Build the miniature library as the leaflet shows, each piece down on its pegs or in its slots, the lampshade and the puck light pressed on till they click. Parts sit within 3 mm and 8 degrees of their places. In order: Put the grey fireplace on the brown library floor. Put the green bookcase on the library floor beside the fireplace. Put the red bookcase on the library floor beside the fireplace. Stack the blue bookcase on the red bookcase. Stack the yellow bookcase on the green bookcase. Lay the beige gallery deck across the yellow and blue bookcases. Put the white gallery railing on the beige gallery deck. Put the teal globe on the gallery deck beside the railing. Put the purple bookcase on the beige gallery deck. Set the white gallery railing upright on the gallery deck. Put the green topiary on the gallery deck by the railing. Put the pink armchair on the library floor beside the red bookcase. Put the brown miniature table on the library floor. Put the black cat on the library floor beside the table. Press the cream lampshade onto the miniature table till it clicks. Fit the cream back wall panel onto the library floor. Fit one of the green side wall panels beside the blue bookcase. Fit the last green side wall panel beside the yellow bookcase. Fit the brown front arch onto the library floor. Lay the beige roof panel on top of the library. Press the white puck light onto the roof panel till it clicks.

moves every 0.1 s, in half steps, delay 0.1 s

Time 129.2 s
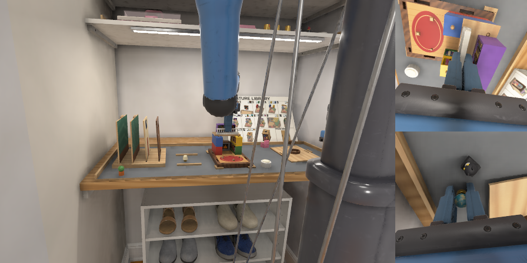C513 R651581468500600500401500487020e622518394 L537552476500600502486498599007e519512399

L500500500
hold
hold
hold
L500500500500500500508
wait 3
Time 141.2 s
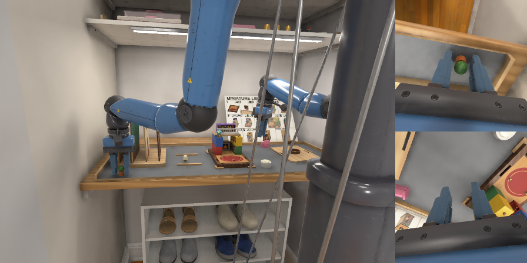C513 R575557478493600503444499417033e609516404 L436580419500600500401500486031e502518373

R530506535502466502497
R528504535502466502496 L500500500500500500496
R526502533502468500500
R528504533500468500500 L500500500500500500496
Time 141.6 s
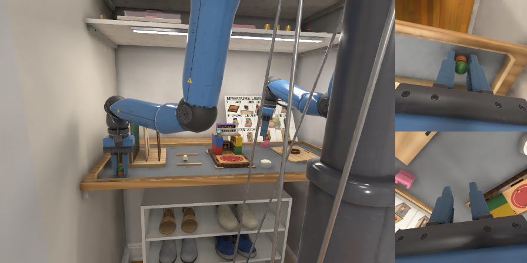C513 R582558487491600502470499405029e609514410 L436580419500600500401500486023e502518373

R528504533500468502500
R528506533502466502500 L500500500500500500496
R526508537502466502500
R525508542500468502500
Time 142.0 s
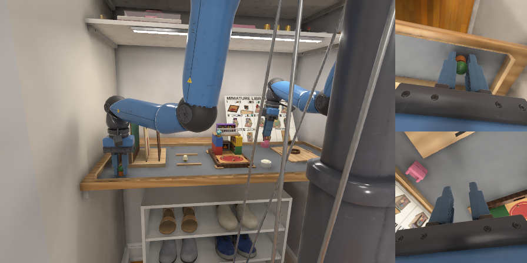C513 R587560494490599500493499400029e610512415 L436580419500600500401500486020e502518373

R523510546500468502500
R521512548500468502500
R519512546500466502500
R519510546500468502500
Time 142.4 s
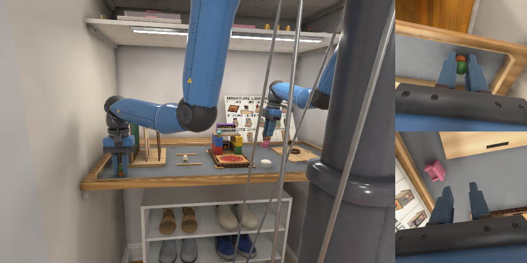C513 R592563505488599496521499402029e611506428 L436580419500600500401500486020e502518373

R517510542500472502500
R514508535500478502500
R511506523502484502500
R505502513502490500500
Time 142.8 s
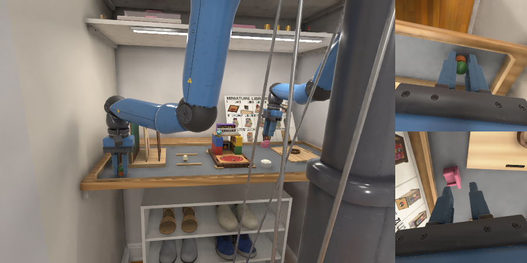C513 R595565513487599494537499407029e611501436 L436580419500600500401500486020e502518373

R503500506
hold
R500500500500500500500
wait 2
R500502498500500500496 L502486498
